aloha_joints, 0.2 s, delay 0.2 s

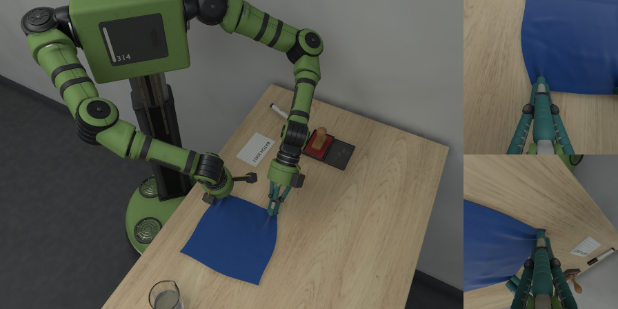R joints 76 -13 -110 52 -69 65 -52, 413 155 17, -27 22 -94, -91 -37 18, 6. L joints 27 64 -52 99 72 -35 15, 511 269 18, 50 -40 -76, -25 -91 32, 5. Torso joints 853. Camera 1007 31 956, -61 15 -78, 26 97 -2
[0.478, 1.109, -0.904, 1.728, 1.259, -0.604, 0.270, 0.05, 1.331, -0.220, -1.919, 0.905, -1.202, 1.129, -0.914, 0.06, 0.853]

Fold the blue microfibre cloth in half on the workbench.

[0.509, 1.105, -0.898, 1.743, 1.249, -0.653, 0.299, 0.00, 1.359, -0.188, -1.902, 0.944, -1.193, 1.138, -0.913, 0.07, 0.852]
